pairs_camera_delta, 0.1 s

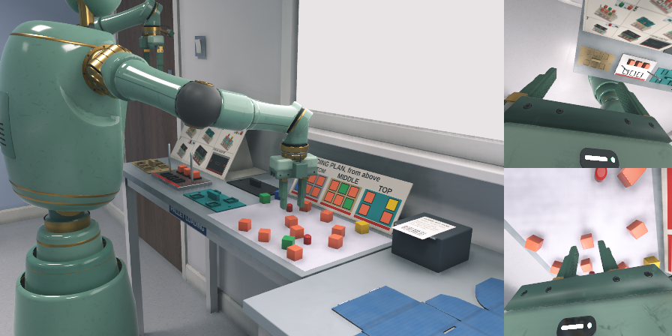R 101 88 1178, -1 97 26, 93 -8 36, 37. L -369 -370 1758, 0 97 25, 56 21 -80, 110. Base. Camera 441, 0 -97 -25

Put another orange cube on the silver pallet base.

R: position x=+0 y=+4 z=+1 rotation rx=+0.0 ry=-0.2 rz=-0.1 | L: position x=+0 y=+0 z=+0 | base forward=+0 left=+0 turn_left=+0.0
